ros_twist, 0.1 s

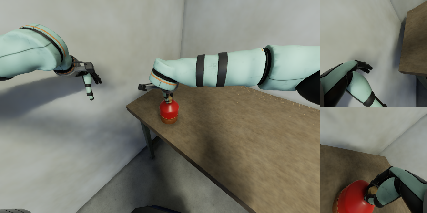R 554 73 126, 3 -1 -100, 100 -4 3, 11, tips 13 24 104, 18 46 105, 3 49 106. L 481 352 200, 0 0 -100, -93 -38 0, 81, tips 13 17 100, 18 -95 101, 3 -96 102. Base. Head 12 32. Camera 192 21 436, 69 18 -70, 20 -98 -4

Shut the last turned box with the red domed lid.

right_twist: {linear: {x: 0.007, y: -0.002, z: -0.001}, angular: {x: -0.02, y: 0.05, z: 0.00}}
right_gripper: {position: 0.000}
right_thumb: {thumb_x: 0.000, thumb_y: 0.000, thumb_z: 0.000}
right_index: {index_x: 0.000, index_y: 0.000, index_z: 0.000}
right_middle: {middle_x: 0.000, middle_y: 0.000, middle_z: 0.000}
left_twist: {linear: {x: 0.000, y: 0.000, z: 0.000}, angular: {x: 0.00, y: 0.00, z: 0.00}}
left_gripper: {position: 0.081}
left_thumb: {thumb_x: 0.000, thumb_y: 0.000, thumb_z: 0.000}
left_index: {index_x: 0.000, index_y: 0.000, index_z: 0.000}
left_middle: {middle_x: 0.000, middle_y: 0.000, middle_z: 0.000}
cmd_vel: {linear: {x: 0.000, y: 0.000}, angular: {z: 0.00}}
head: {pan: 0.00, tilt: 0.00}
